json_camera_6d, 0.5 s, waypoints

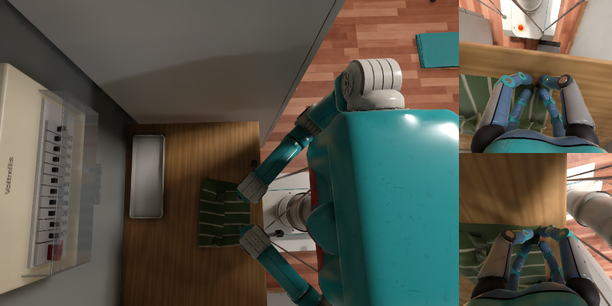R 67 139 1091, -1 18 98, 58 80 -14, 17, tips 0 -14 123, 17 0 123, 0 17 123, -17 0 123. L 73 288 1064, 0 18 98, 81 58 -11, 23, tips 0 17 123, 17 0 123, 0 -19 122, -17 0 122. Base. Camera 1111, 0 -18 -98
{"right": {"position": [0.067, 0.139, 1.091], "rotation": [0.811, -0.575, 0.109, 0.585, 0.799, -0.142], "gripper": 0.017, "thumb": [0.000, -0.014, 0.123], "index": [0.017, 0.000, 0.123], "middle": [0.000, 0.017, 0.123], "ring": [-0.017, 0.000, 0.123]}, "left": {"position": [0.073, 0.288, 1.064], "rotation": [0.590, -0.794, 0.148, 0.807, 0.581, -0.106], "gripper": 0.023, "thumb": [0.000, 0.017, 0.123], "index": [0.017, 0.000, 0.123], "middle": [0.000, -0.019, 0.122], "ring": [-0.017, 0.000, 0.122]}, "base": [0.000, 0.000, 0.000]}

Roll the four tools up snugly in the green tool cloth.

{"right": {"position": [0.060, 0.144, 1.093], "rotation": [0.811, -0.575, 0.107, 0.585, 0.799, -0.142], "gripper": 0.001, "thumb": [0.000, -0.006, 0.123], "index": [0.008, 0.000, 0.123], "middle": [0.000, 0.008, 0.123], "ring": [-0.009, 0.000, 0.123]}, "left": {"position": [0.066, 0.285, 1.067], "rotation": [0.589, -0.794, 0.149, 0.808, 0.580, -0.104], "gripper": 0.007, "thumb": [0.000, 0.008, 0.123], "index": [0.010, 0.000, 0.123], "middle": [0.000, -0.012, 0.123], "ring": [-0.009, 0.000, 0.123]}, "base": [0.000, 0.000, 0.000]}
